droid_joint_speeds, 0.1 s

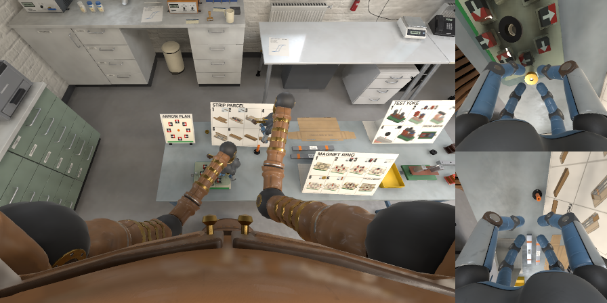R joints -41 18 51 96 -14 -106 32, 626 -238 236, 0 1 -100, 71 -71 0, 46, tips 0 -32 179, 32 0 179, 0 33 179, -32 0 179. L joints -17 3 -15 85 1 -87 -121, 487 -3 69, 0 0 -100, 89 45 0, 42, tips 0 31 179, 31 0 179, 0 -31 179, -31 0 178. Torso joints 742. Base. Head 0 63. Camera 99 -1 1106, 45 0 -89, 0 -100 0

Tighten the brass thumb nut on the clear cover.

[0.00, 0.00, 0.00, 0.00, 0.00, 0.00, 0.00, 0.77, 0.000, 0.000, 0.000, 0.000, 0.000, 0.000, 0.000, 0.000, 0.000, 0.000, 0.000, 0.000, -0.04, -0.02, 0.05, 0.01, -0.01, 0.02, 1.77, 0.78, 0.000, 0.000, 0.000, 0.000, 0.000, 0.000, 0.000, 0.000, 0.000, 0.000, 0.000, 0.000, 0.000, 0.000, 0.000, 0.00, 0.00, 0.00]
